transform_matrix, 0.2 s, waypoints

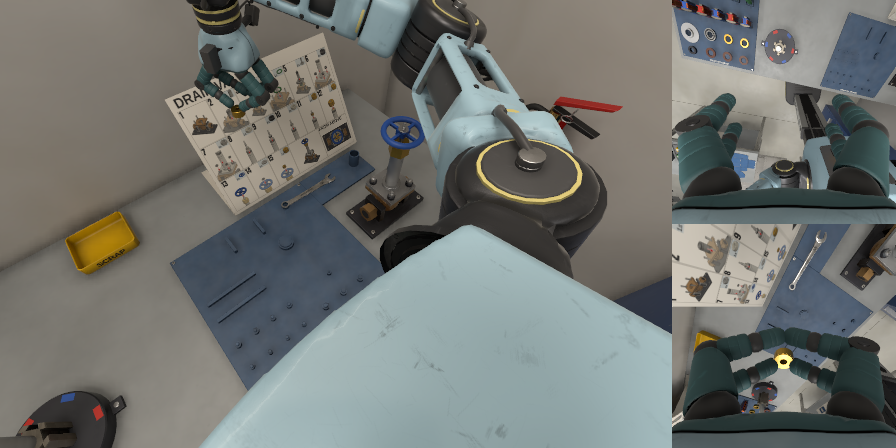R 508 -324 315, 1 0 -100, -95 -31 -1, 0, tips 19 -6 108, 19 7 108, -19 13 109, -19 -14 110. L 394 240 580, 0 0 -100, 0 -100 0, 100, tips 19 58 131, 19 -58 131, -19 -58 131, -19 58 131. Base. Head -52 58. Camera 96 -55 668, 32 -42 -85, -79 -61 0
right matrix: 0.311 -0.950 0.010 0.508 -0.950 -0.311 0.002 -0.324 0.001 -0.010 -1.000 0.315; gripper: 0.000; thumb: 0.019 -0.006 0.108; index: 0.019 0.007 0.108; middle: -0.019 0.013 0.109; ring: -0.019 -0.014 0.110
left matrix: 1.000 0.001 -0.002 0.394 0.001 -1.000 0.000 0.240 -0.002 0.000 -1.000 0.580; gripper: 0.100; thumb: 0.019 0.058 0.131; index: 0.019 -0.058 0.131; middle: -0.019 -0.058 0.131; ring: -0.019 0.058 0.131
base: 0.000 0.000 0.000
head: -0.910 1.010

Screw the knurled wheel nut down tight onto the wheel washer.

right matrix: 0.305 -0.952 0.010 0.507 -0.952 -0.305 0.001 -0.324 0.002 -0.010 -1.000 0.316; thumb: 0.019 -0.005 0.107; index: 0.019 0.005 0.107; middle: -0.019 0.011 0.107; ring: -0.019 -0.011 0.107
base: 0.000 0.000 -0.038
head: -0.900 1.006
